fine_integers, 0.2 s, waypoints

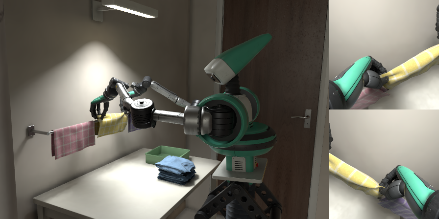R 681 -209 1141, 16 8 -98, 98 -8 15, 0, tips 16 37 124, 21 51 126, 4 53 125, -12 53 121, -27 49 109. L 695 -3 1140, 14 -10 -99, -98 9 -15, 0, tips 16 -41 124, 21 -56 125, 4 -56 125, -12 -59 121, -27 -53 109. Base. Camera -195 1238 1414, 39 -91 -15, -92 -40 1
68100,-20870,114051,22610,20912,2667,7,1555,3677,12419,2069,5117,12560,433,5250,12457,-1227,5303,12110,-2750,4864,10936,69546,-312,113987,-20797,22890,-2593,0,1553,-4110,12376,2073,-5560,12543,357,-5646,12490,-1235,-5885,12087,-2748,-5270,10890,0,0,0

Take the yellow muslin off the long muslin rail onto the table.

68226,-20888,115584,22619,20915,2647,0,1617,5097,11911,2002,4257,12225,380,5026,12403,-1285,5263,12091,-2700,4895,10926,69688,-346,115214,-20828,22903,-2493,0,1697,-5354,11909,2025,-4777,12264,382,-5317,12359,-1235,-5862,12078,-2751,-5252,10884,24,-3,1
